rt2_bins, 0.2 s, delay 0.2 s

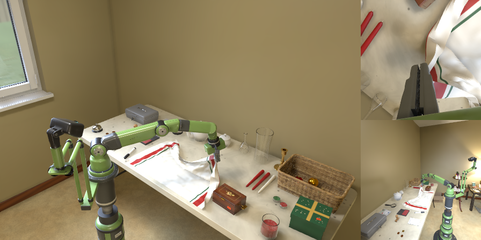R 636 120 153, 23 4 -97, -92 -30 -23, 2. Camera 363 -1301 1153, 3 89 -45, 100 -4 0

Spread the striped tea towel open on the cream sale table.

0 142 137 132 135 111 122 249
